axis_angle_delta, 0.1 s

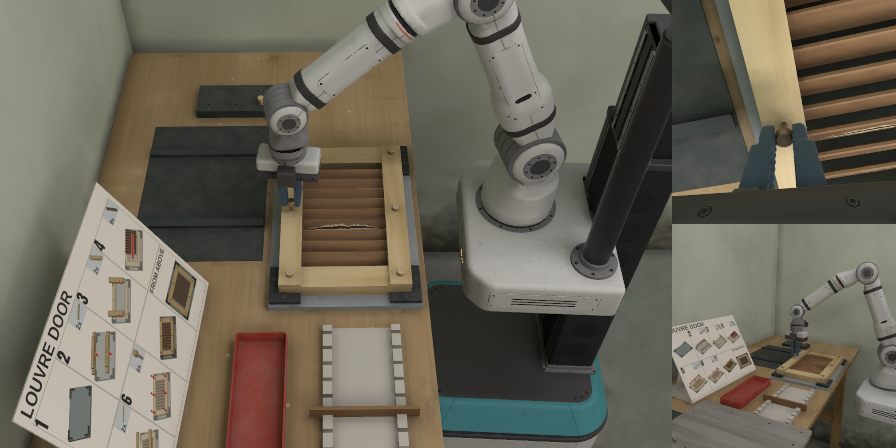R 513 111 65, 0 0 -100, -100 5 0, 13. Base. Camera 374 1135 1175, 3 -66 -75, -100 -5 0

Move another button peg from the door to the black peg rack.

position: 0.0 0.0 0.1; rotation: 0.00 0.00 1.00 21.1; gripper: 0.0
base: 0.0 0.0 0.0
